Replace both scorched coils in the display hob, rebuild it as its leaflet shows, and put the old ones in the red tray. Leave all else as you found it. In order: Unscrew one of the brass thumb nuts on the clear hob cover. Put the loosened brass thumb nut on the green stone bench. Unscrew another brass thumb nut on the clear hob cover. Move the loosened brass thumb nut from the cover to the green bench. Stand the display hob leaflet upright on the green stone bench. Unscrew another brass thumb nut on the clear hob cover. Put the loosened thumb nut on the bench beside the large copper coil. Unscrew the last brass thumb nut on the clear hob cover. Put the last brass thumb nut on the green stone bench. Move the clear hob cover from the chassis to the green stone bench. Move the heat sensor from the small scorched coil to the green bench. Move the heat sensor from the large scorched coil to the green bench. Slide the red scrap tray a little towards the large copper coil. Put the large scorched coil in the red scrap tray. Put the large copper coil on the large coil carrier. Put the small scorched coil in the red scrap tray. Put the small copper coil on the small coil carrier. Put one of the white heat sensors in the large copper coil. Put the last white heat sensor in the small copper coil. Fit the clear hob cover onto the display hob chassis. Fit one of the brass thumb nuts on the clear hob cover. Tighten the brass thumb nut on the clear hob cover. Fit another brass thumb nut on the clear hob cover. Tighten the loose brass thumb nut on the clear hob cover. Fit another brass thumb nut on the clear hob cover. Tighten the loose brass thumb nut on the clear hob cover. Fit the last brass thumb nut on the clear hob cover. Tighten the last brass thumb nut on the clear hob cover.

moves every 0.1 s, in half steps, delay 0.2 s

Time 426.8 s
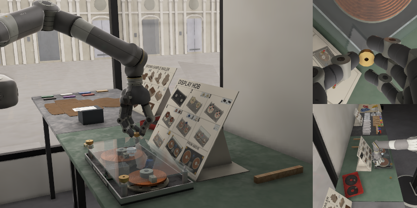C510 R478582581500600500406500535022t500479675i530511675m500524679r470510675e392471607

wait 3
R497502501t500512496m500485495
R495504502t500505499m500494499
R495504502500498500500t500499500i500501500m500501500r500501500
R496502500500494500500t500499499i500502500m500502500r500502500
R497502501500484500500t500498499i500504500m500504500r500504500
R499502502500468500500t500497499i500505500m500505500r500505500
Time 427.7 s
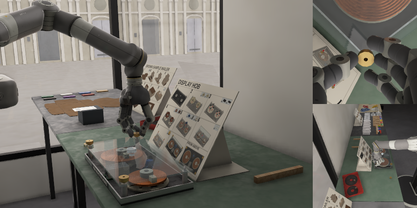C510 R478582581500600500406500533025t500476676i530512675m500525679r470511675e392471607

R500502500500444500500t500495500i500510502m500503500r500511502
R500500500500420500500t500495500i500510502m500500499r500511502
R498498499499404502500t500497500i500508502m500498499r500509502
R501498498499394502500t500499500
